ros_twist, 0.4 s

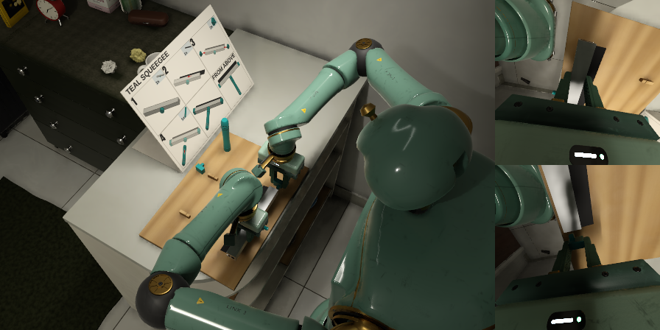R 394 -182 72, -1 1 -100, 100 -3 -1, 25. L 399 7 86, 0 0 -100, 100 -3 0, 25. Base. Camera 131 428 1090, 29 -49 -82, -88 -48 -2

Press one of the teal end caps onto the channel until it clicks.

right_twist: {linear: {x: 0.003, y: 0.020, z: 0.001}, angular: {x: 0.00, y: 0.00, z: 0.00}}
right_gripper: {position: 0.000}
left_twist: {linear: {x: 0.000, y: 0.000, z: 0.000}, angular: {x: 0.00, y: 0.00, z: 0.00}}
left_gripper: {position: 0.000}
cmd_vel: {linear: {x: 0.000, y: 0.000}, angular: {z: 0.000}}
